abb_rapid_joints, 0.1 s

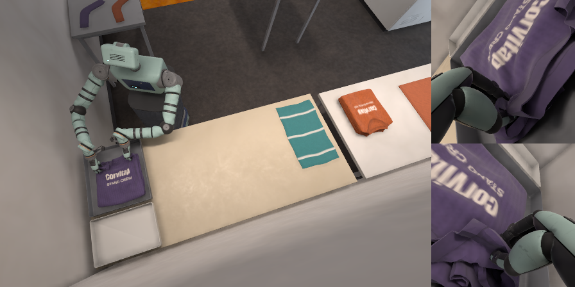R joints 68 43 -45 75 70 -75 49, 680 -179 46, 0 0 -100, 97 22 0, 0, tips 15 36 102, 19 48 105, 4 48 104. L joints 78 19 -61 84 72 -123 134, 570 -14 37, 0 0 -100, -93 -36 1, 0, tips 13 -34 103, 18 -46 104, 4 -46 105. Torso joints 185. Base. Camera 891 595 1430, -34 -2 -94, -14 99 3
T_ROB_R: MoveAbsJ [68.4,42.8,-45.1,75.3,70.4,-74.6,49.4], vmax, fine, tool0;
T_ROB_R: g_MoveTo 0.0;
T_ROB_R: Set_thumb [14.6,35.9,102.2];
T_ROB_R: Set_index [18.8,48.1,104.8];
T_ROB_R: Set_middle [4.0,48.0,104.2];
T_ROB_L: MoveAbsJ [78.2,18.7,-61.4,83.9,72.0,-122.8,133.7], vmax, fine, tool0;
T_ROB_L: g_MoveTo 0.0;
T_ROB_L: Set_thumb [13.2,-34.3,102.6];
T_ROB_L: Set_index [18.0,-45.7,104.4];
T_ROB_L: Set_middle [4.1,-46.1,104.8];
Set_torso [185.2];
Set_base [0.0,0.0,0.0];

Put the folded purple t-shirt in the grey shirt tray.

T_ROB_R: MoveAbsJ [67.6,44.1,-44.9,77.7,70.7,-75.4,50.5], vmax, fine, tool0;
T_ROB_R: Set_thumb [14.9,49.1,96.1];
T_ROB_R: Set_index [17.3,36.1,99.7];
T_ROB_R: Set_middle [4.1,43.9,102.6];
T_ROB_L: MoveAbsJ [78.3,18.7,-61.2,84.7,73.0,-124.1,134.7], vmax, fine, tool0;
T_ROB_L: Set_thumb [14.6,-48.4,96.6];
T_ROB_L: Set_index [17.2,-35.2,100.0];
T_ROB_L: Set_middle [4.0,-41.5,102.2];
Set_base [-0.2,-0.1,0.0];
